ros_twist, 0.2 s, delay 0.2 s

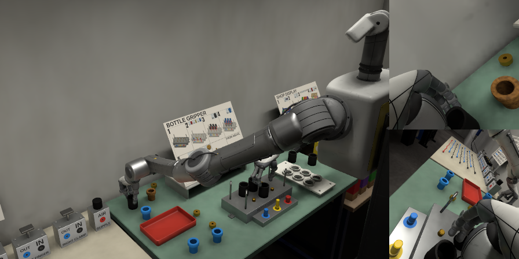R 415 -5 125, 0 1 -100, 23 97 1, 52, tips 13 16 134, 26 83 136, 7 84 136, -11 45 63. L 788 442 49, 0 0 -100, -100 9 0, 39, tips 14 -20 135, 26 -76 136, 7 -75 136, -11 -44 71. Base. Camera -430 1126 1016, 69 -59 -42, -66 -75 -1

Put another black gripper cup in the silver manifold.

right_twist: {linear: {x: 0.072, y: -0.207, z: 0.075}, angular: {x: -0.01, y: 0.01, z: -0.19}}
right_gripper: {position: 0.056}
right_thumb: {thumb_x: 0.000, thumb_y: 0.000, thumb_z: 0.000}
right_index: {index_x: 0.000, index_y: 0.000, index_z: 0.000}
right_middle: {middle_x: 0.000, middle_y: 0.000, middle_z: 0.000}
right_ring: {ring_x: 0.000, ring_y: 0.004, ring_z: 0.006}
left_twist: {linear: {x: -0.021, y: -0.015, z: 0.071}, angular: {x: 0.00, y: 0.01, z: -0.37}}
left_gripper: {position: 0.021}
left_thumb: {thumb_x: 0.000, thumb_y: -0.008, thumb_z: -0.003}
left_index: {index_x: -0.001, index_y: 0.006, index_z: -0.003}
left_middle: {middle_x: 0.000, middle_y: 0.007, middle_z: -0.001}
left_ring: {ring_x: 0.000, ring_y: 0.000, ring_z: -0.007}
cmd_vel: {linear: {x: 0.000, y: 0.000}, angular: {z: 0.00}}
